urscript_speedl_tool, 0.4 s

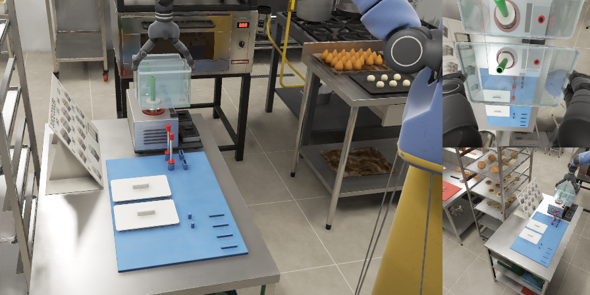R -175 674 1691, -1 100 -2, 97 1 25, 152, tips 0 -106 167, 15 105 169, -15 105 169. Base. Camera 1000, 3 51 86, 100 -6 0

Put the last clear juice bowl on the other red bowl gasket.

speedl(in_tool([-0.002, 0.000, 0.020, 0.00, 0.00, 0.00]), a=5)
rq_move(0)
set_thumb([0.000, 0.000, 0.000])
set_index([0.000, 0.000, 0.000])
set_middle([0.000, 0.000, 0.000])
set_base([0.000, 0.000, 0.000])
